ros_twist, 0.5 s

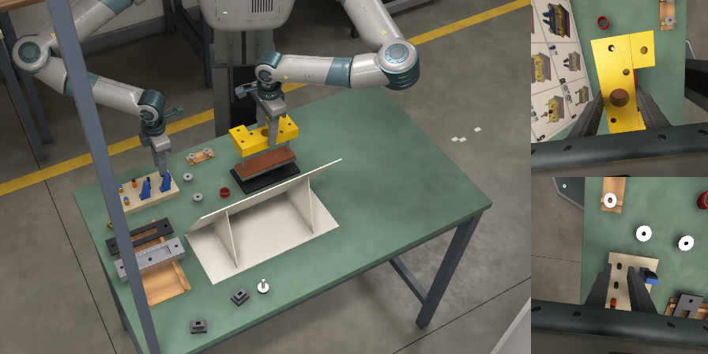R 387 -292 64, 0 -1 -100, 92 39 0, 29. L 380 34 173, 1 -2 -100, -92 -39 0, 56. Base. Camera 1651 -117 1506, -64 8 -77, 10 100 2

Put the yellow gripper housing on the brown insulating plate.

right_twist: {linear: {x: 0.000, y: 0.000, z: 0.000}, angular: {x: 0.00, y: 0.00, z: 0.00}}
right_gripper: {position: 0.029}
left_twist: {linear: {x: -0.001, y: -0.004, z: -0.034}, angular: {x: 0.05, y: -0.02, z: 0.00}}
left_gripper: {position: 0.045}
cmd_vel: {linear: {x: 0.000, y: 0.000}, angular: {z: 0.000}}
